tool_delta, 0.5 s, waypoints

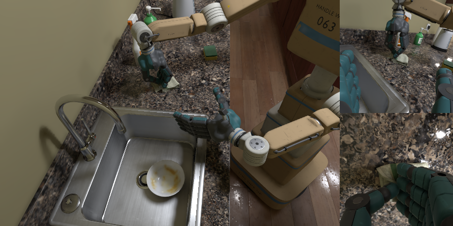R -113 735 828, 14 99 6, 93 -15 32, 0, tips 0 -8 176, 43 11 182, 14 11 182, -14 11 182, -43 11 182. L 64 659 567, -57 11 81, 78 -23 58, 156, tips 0 97 180, 43 -93 183, 14 -93 183, -14 -93 183, -43 -93 183. Camera 1650, -6 77 64, 100 8 0

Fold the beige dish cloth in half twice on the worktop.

R499496497500500500501t500506497i500498499m500497499r500497499l500498499 L500500500
